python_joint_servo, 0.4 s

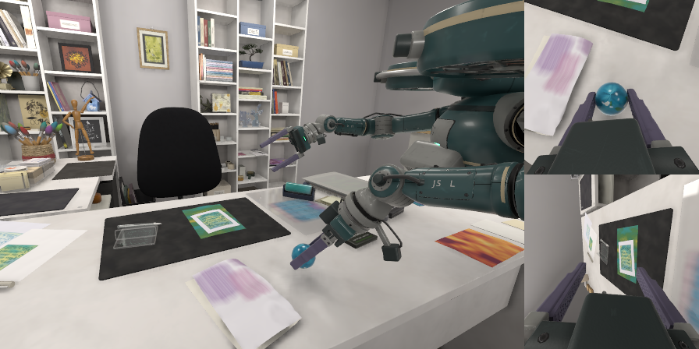R joints 74 29 -72 72 -108 33 -88, 578 -49 177, 69 55 -47, -38 -28 -88, 80. L joints 54 78 -75 117 51 -43 39, 398 274 47, 60 -16 -79, -25 -97 0, 49. Torso joints 458. Camera 332 750 348, 31 -91 -27, -94 -33 3
right.servo_j([1.284, 0.513, -1.251, 1.251, -1.880, 0.574, -1.528])
right.gripper.move(0.080)
left.servo_j([0.939, 1.361, -1.305, 2.047, 0.883, -0.745, 0.677])
left.gripper.move(0.049)
torso.move(0.458)

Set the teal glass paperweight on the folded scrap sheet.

right.servo_j([1.285, 0.512, -1.250, 1.250, -1.879, 0.575, -1.529])
left.servo_j([1.125, 1.198, -1.327, 1.660, 1.220, -0.764, 0.282])
left.gripper.move(0.043)
